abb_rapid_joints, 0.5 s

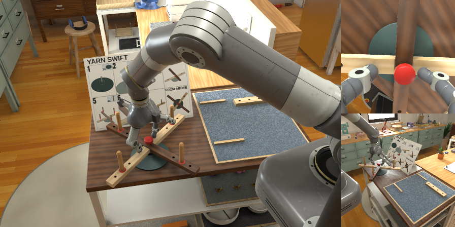R joints -60 54 -35 93 24 53 52, 553 333 94, 2 -3 -100, 54 -84 4, 61, tips 0 -43 175, 30 124 158, 0 41 178, -30 123 158. Torso joints 855. Base. Camera -243 525 885, 73 -26 -64, -37 -93 -4
MoveAbsJ [-59.9,54.3,-35.1,92.6,23.9,52.8,52.5], vmax, fine, tool0;
g_MoveTo 60.8;
Set_thumb [0.0,-43.0,175.5];
Set_index [30.3,124.2,157.5];
Set_middle [0.0,41.2,178.0];
Set_ring [-30.3,122.8,158.2];
Set_torso [855.1];
Set_base [0.0,0.0,0.0];

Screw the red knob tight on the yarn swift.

MoveAbsJ [-47.2,48.0,-17.8,96.3,9.6,43.2,3.4], vmax, fine, tool0;
g_MoveTo 61.5;
Set_thumb [0.0,-43.5,175.5];
Set_index [30.3,125.0,156.7];
Set_middle [0.0,41.3,178.0];
Set_ring [-30.3,124.3,156.7];
